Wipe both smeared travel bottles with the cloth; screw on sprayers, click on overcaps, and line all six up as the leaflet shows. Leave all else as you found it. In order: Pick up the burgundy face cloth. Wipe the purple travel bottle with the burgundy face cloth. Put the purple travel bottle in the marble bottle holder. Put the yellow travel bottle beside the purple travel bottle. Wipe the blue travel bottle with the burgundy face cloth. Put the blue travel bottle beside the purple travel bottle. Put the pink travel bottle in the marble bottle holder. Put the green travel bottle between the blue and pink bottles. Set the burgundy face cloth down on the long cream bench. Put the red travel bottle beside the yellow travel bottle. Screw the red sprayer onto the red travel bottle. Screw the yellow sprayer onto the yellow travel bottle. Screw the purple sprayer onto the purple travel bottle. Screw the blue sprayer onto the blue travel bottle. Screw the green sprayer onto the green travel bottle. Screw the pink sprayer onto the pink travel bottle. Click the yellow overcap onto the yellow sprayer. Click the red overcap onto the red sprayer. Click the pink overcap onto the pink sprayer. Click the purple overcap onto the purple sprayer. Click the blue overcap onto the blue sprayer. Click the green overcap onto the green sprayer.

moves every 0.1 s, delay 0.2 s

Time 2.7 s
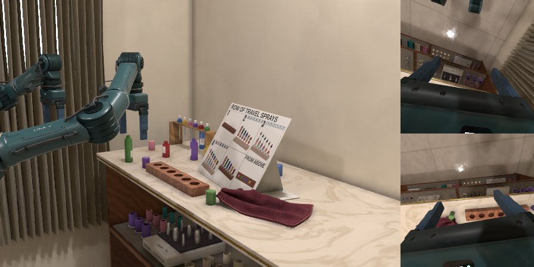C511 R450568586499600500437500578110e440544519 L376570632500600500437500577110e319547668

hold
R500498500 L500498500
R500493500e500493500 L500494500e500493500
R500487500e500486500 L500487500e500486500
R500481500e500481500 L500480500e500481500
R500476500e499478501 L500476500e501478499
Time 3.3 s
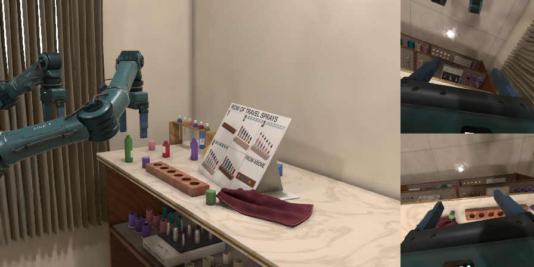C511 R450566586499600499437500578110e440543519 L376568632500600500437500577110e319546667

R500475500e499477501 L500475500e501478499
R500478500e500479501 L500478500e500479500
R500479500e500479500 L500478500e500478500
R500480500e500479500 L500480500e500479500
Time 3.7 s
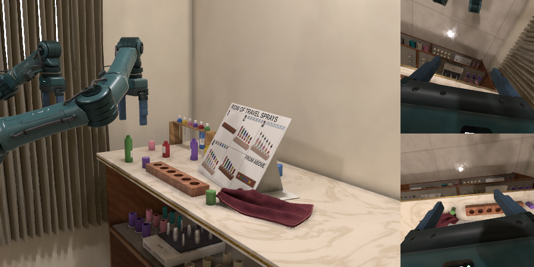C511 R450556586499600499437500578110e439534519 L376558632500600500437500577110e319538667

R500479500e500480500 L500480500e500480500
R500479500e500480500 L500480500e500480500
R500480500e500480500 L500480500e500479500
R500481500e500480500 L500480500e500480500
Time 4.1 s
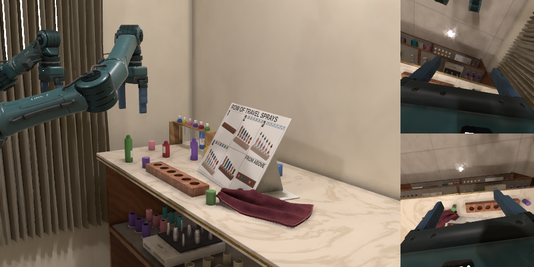C511 R450547586499600500437500578110e440526519 L376549632500600500437500577110e319529667

R500481500e500480500 L500480500e500480500
R500481500e500481500 L500481500e500481500
R500481500e500481500 L500482500e500482500
R500481500e500481500 L500481500e500481500
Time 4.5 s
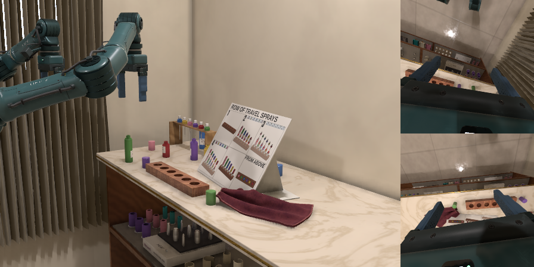C511 R450539586499600499437500578110e439517520 L376541632500600500437500577110e319520667

R500482500e500481500 L500481500e500481500
R500485500e501483499 L500484500e500483501
R500489500e502486498 L500489500e499486501
hold
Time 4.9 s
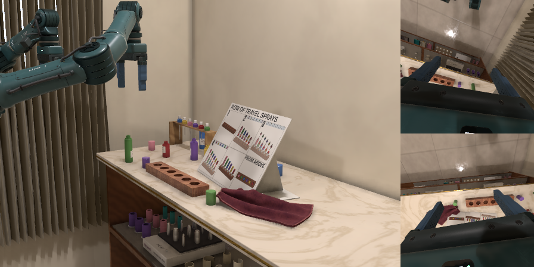C511 R450531586499600499437500578110e439509519 L376533632500600500437500577110e319512667

hold
hold
hold
hold
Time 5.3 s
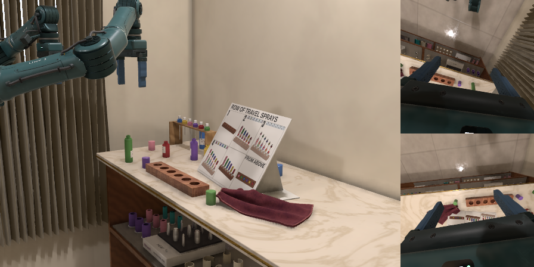C511 R450530586499600499437500578110e440506519 L376532632500600500437500577110e318509668

R500499500
L500501499499500500500
L499505495496501500500e496499501
L497510491493501501500e491499503
L494514486488501501500e487500504
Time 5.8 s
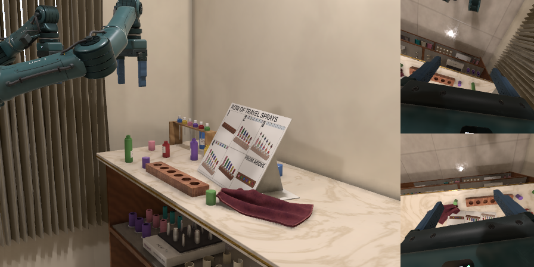C511 R450529586499600500437500578110e440506519 L376531631500600499437500577110e318509668

L492518481484501501500e481502506
L490519476480500502500e479502506
L489519471476497502500e476502506
L489516467472493502500e472503506
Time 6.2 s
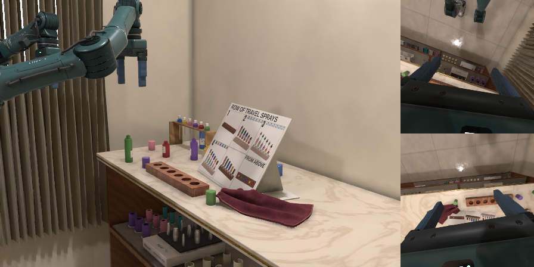C511 R450529586499600500437500578110e440506519 L374537626499599484438512577110e313509669

L490512466468489502500e469504505
L493506468466485502500e466505504
L498501472465480502500e464506503
L504495479465476503500e464507502
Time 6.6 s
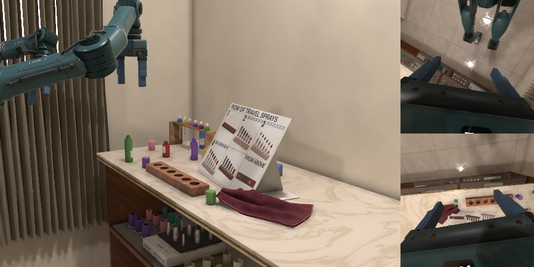C511 R450529586499600500437500578110e440506519 L370544613499585447431537562110e302510672

L509493488466472504500e464508500
L514494498468469505500e465509498
L517496508471467506500e465510497
L517500517474468508500e468509496
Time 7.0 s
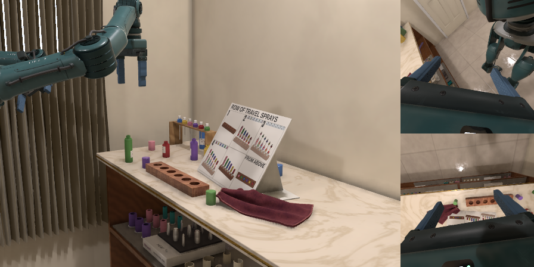C511 R450529586499600500437500578110e440506519 L371543604521550416416553511110e287513672

L515506523477469509500e471509495
L513510525481472509500e474508495
L509512524485476509500e479506495
L506513521488480508500e484505495
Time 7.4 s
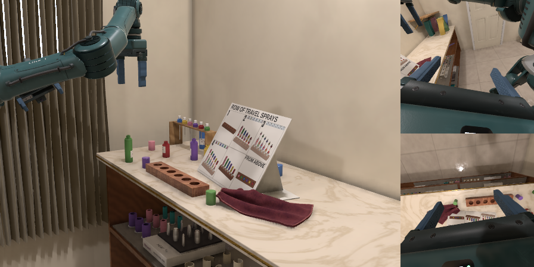C511 R450529586499600500437500578110e440506519 L377544610557522421420537453110e274517671

L503511515492485507500
L501508510495491505500
L500503505498496502500
hold
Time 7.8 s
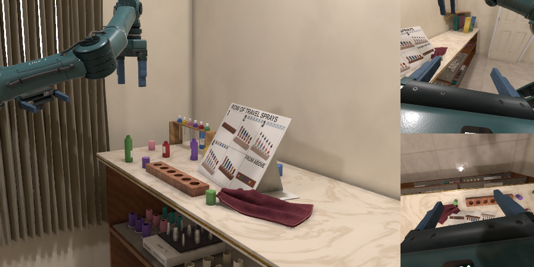C511 R450529586499600499437500578110e440506519 L380549619576517438435518426110e267519669

hold
hold
L501499500500500500500
L505498503498498501500
L511497508496494503500
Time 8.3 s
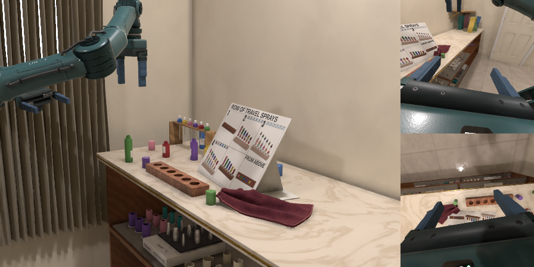C511 R450529586499600500437500578110e440506519 L380550620578518440438515423110e266520668

L517497513494490505500
L522495517492487507500
L526494522489483509500
L530495527486480510500
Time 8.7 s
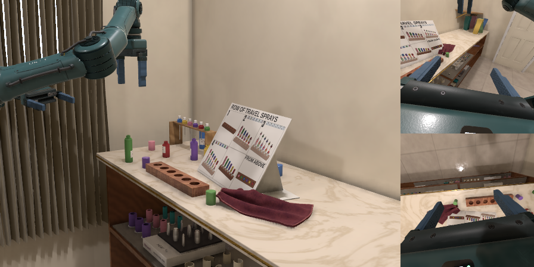C511 R450529586499600499437500578110e440506519 L385549624583518447446507416110e268519669

L531497530484478512500
L531500532482475515500
L529502531480473517500e525492504
L525507529479472518500
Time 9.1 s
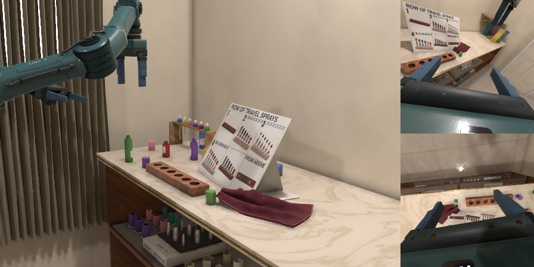C511 R450529586499600499437500578110e440506519 L398547636592524469473481405110e275517671

L519513526478472520500
L513515521477471521500e529493501
L506518512477472523500e528496501
L498521504478473524500e528496500
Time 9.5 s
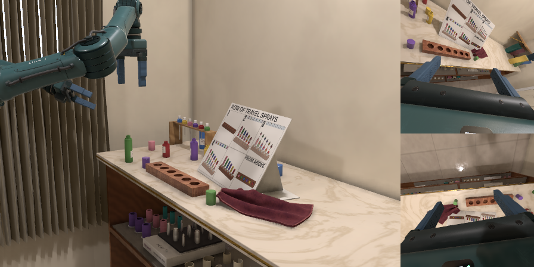C511 R450529586499600499437500578110e440506519 L407551647590544497520452415110e286513672

L491521497479474526500e530494498
L485519489481476527500e529494497
L479516482483479527500e528495496
L475512478486481526500e527496495
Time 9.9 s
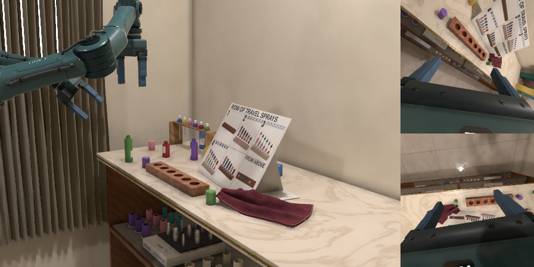C511 R450529586499600499437500578110e440506519 L405559648567573510567445450110e298511672

L472508476488484526500e524496495
L471504475490487525500e523497494
L473500476492490523500e519497495
L475497479494493520500e517498495
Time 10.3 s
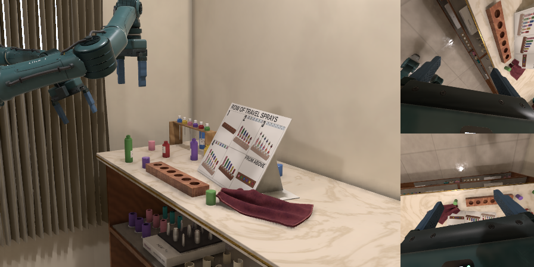C511 R450529586499600499437500578110e440506519 L394563639533594506593469480110e309509670

L478496482496495516500e514499496
L482496487498496513500e510499497
L488496491499497509500e508499497
L494497495499499505500
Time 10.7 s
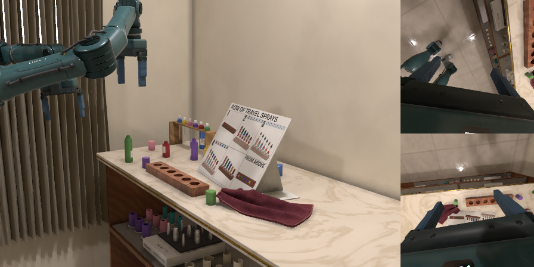C511 R450529586499600500437500578110e440506519 L385562630507600501599493492110e316508668

hold
hold
hold
B503499498
B509497492
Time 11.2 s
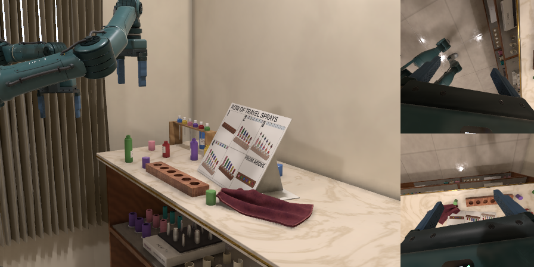C511 R450529586499600499437500578110e440506519 L382561628500600500600500494110e318508668

B519493484
B529489475
L502501500 B538486467
B545483460
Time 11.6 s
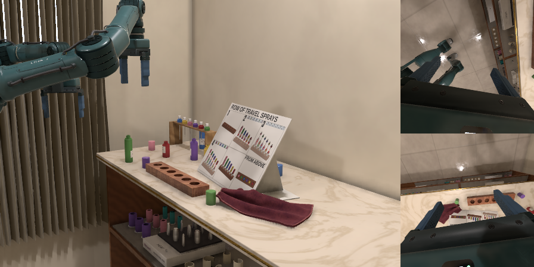C511 R454529585500600500439500579110e443506518 L387560628501600500600499491110e324508669

B552480455
B557477451
B561475447
B563474444
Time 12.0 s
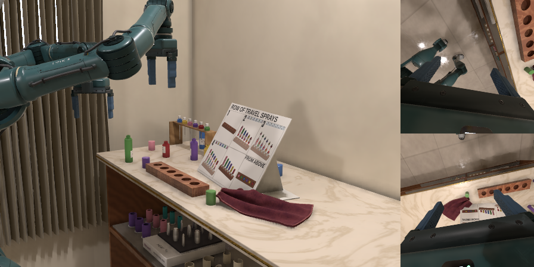C511 R476529575499600500448500585110e458506510 L415561626501600500598500480110e357508673

B565474443
B565474443
B563474445
B560476447
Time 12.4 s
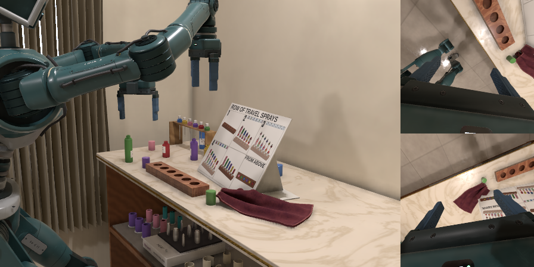C511 R507529557499600500462500593110e478506496 L455561617500600500594500465110e405508673

B556478451
B551480455
B544483461
B536486468
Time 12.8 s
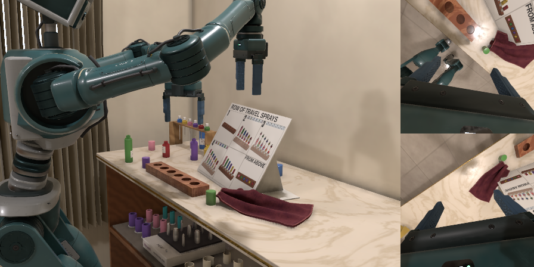C511 R534529535499600500477500597110e496506479 L491561602500600500587500451110e451508666

B527490477
B518493484
B509497492
hold
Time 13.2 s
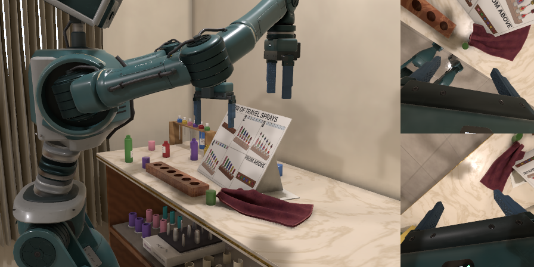C511 R549529519499600500487500599110e505506467 L513561590500600500582500442110e478508658

hold
hold
hold
hold
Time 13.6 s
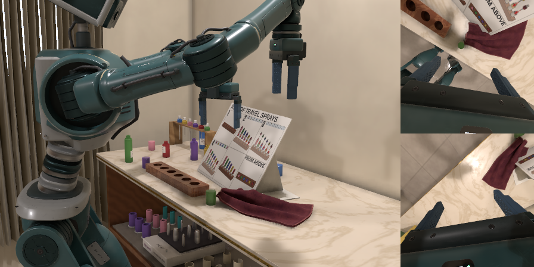C511 R550529517499600500488500599110e506506466 L515561589500600500581500441110e482508656

hold
hold
R501508515500504500460e501496506 L493509501500501500460
R502518530500510500500e503489515 L486521501500505500460
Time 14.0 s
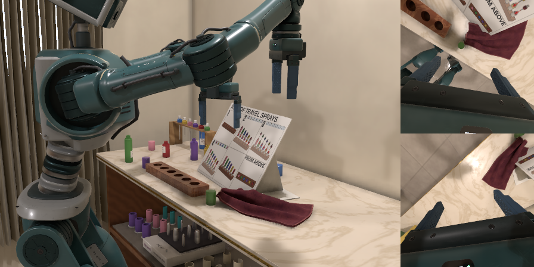C511 R550529517499600500488500599110e506506466 L515561589500600500581500441110e482508656

R503530543500525500500e504486522 L486538502500514500460
R504537547500540500500e507494527 L490550502500523500460
R504542549500548500500e510504532 L493558500500528500464
R504544549501549500500 L496559500500530500500
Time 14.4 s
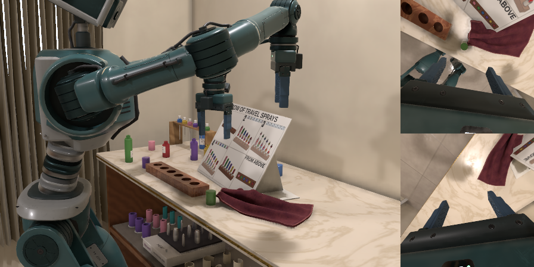C511 R551538530499600499513501599082e507502471 L511572589500600500572500431083e481512658

R504547547501549499500 L498558500500530499500
R504550544501549499500 L499555500500528499500
R503553538501549499500 L500546500500523499500e503518496
R503556533500549500500e506529529 L500535500500517499500e504513495
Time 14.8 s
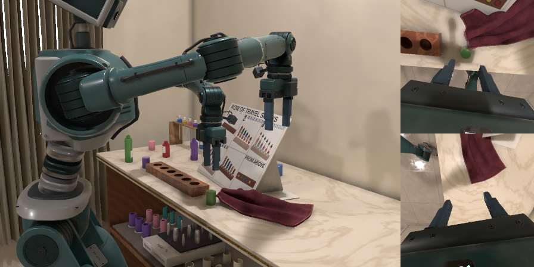C511 R552557550499600499575501567070e511506485 L509596589500600500536500407052e483525659

R502560527501549500500 L500519500500510499500
R502562522501548499500 L500506500
R502563516501548499500 L500500500
R501563512500547500500
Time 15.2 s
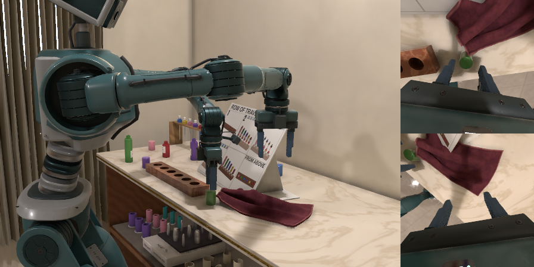C511 R553581563499600500600501503070e514517498 L509609589500600500516500401052e484531657

R501555507500541500500
R500542503500531499500
R500522501501517499500
R500508500
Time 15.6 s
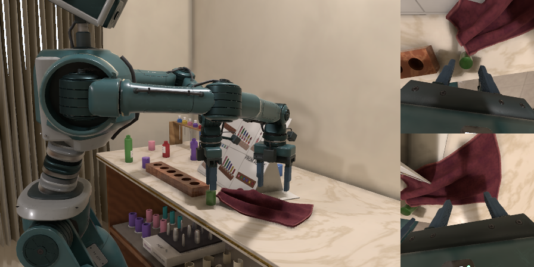C511 R554605567499600499582500443070e513531506 L509609589500600500516500401052e484531657

R500500500500501500500
R500500500
hold
hold
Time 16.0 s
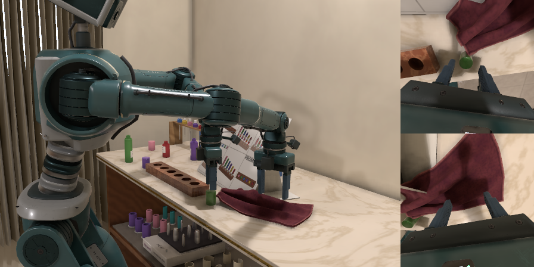C511 R554608567500600500576500435070e513534507 L509609589500600500516500401052e484531657

L500514502
L500528503
L499530502
L500523501
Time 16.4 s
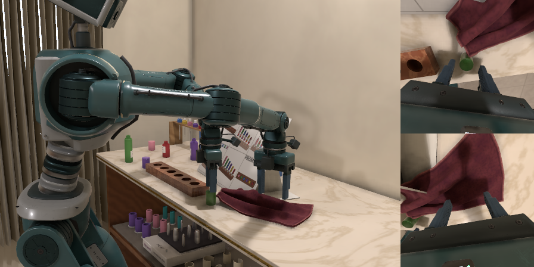C511 R554608567500600500576500435070e513534507 L509613590500600500516500401052e484532657

L500512500500500500500
L500504500
hold
L500500500500500500460
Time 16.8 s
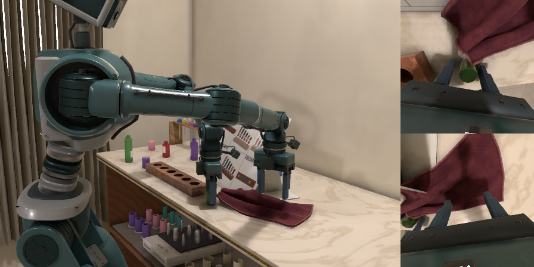C511 R554608567500600500576500436070e513534507 L509620590500600500516500401052e484538656

L500500500500500500460
L500500500500500500460
L500500500500500500461
hold
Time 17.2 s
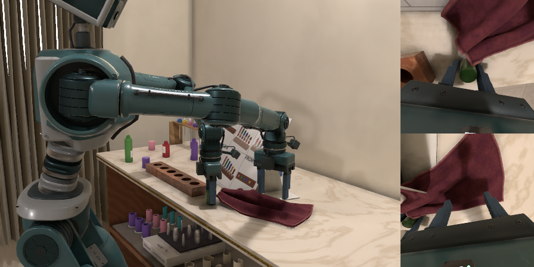C511 R554608567500600500576500436070e513534507 L509621590500600500516500401035e484538656

hold
R500503500
R500517500
R500531500
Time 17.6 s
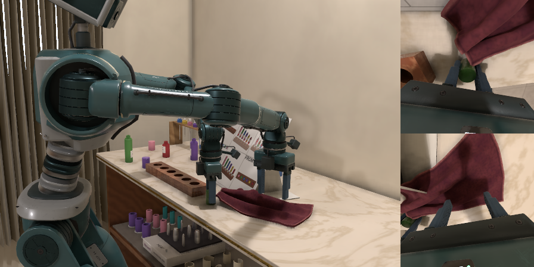C511 R554608567500600500576500436070e513534507 L509620590500600500516500401031e484538656

R500533500
R500525500
R500518500
R500514500
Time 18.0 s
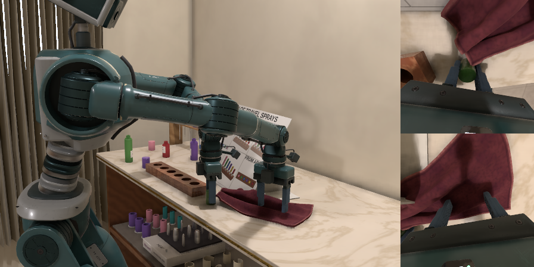C511 R554620567499600500576500436070e512540510 L509620590500600500516500401031e484538656

R500510500
hold
L501501500
hold
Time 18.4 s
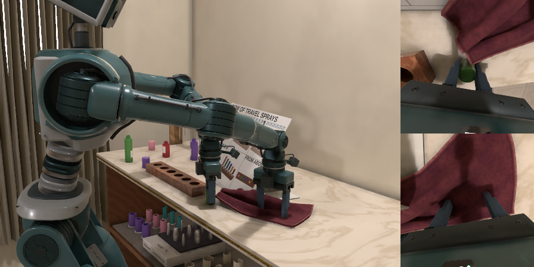C511 R554622567500600500576500436070e511542511 L508620590500600500516500401031e484538656

hold
hold
hold
L502501500
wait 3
R500507500
R500505500500500500490
R500505500500500500490
R500505500500500500490 L501500501
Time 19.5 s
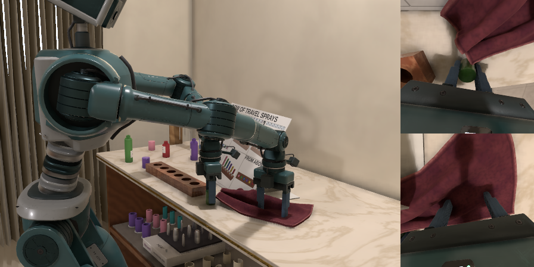C511 R554622567500600500577500436070e511542511 L508621590500600500516500401031e484538656

R499505499500500500497
hold
R500505499500500500497
hold
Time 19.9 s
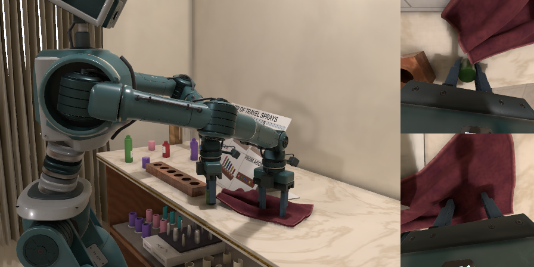C511 R554622567500600500577500436059e511542511 L509620590500600500516500401031e484538656

hold
R500505499499500500490
hold
R499504499
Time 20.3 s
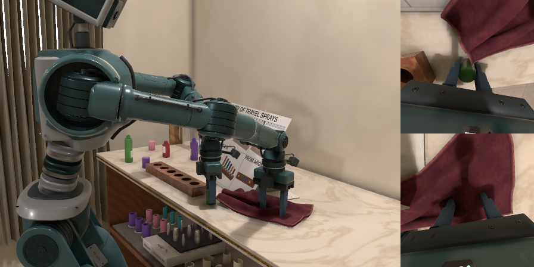C511 R554622567500600501577500436052e511542510 L509620590500600500516500401031e484538656

hold
R500504499500500500490
hold
R500504499500500500497
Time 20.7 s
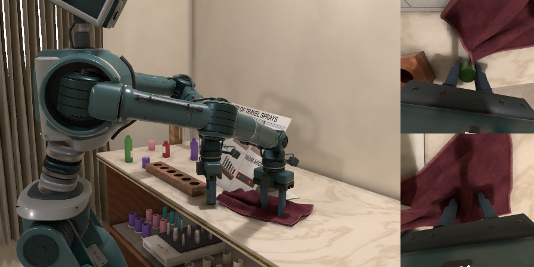C511 R554622567500600500577500436043e511542511 L509620590500600500516500401031e484538656

hold
R499504499499500501490
R499504498499500501490
R500504499500501500497
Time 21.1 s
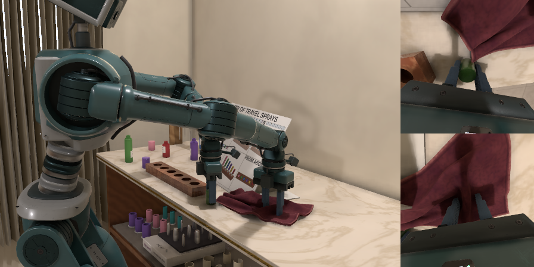C511 R554622568500600500577500436031e511542510 L509620590500600500516500401031e484538656

hold
R500504499500500500490
R500504499499500500490
R500504499499500500497
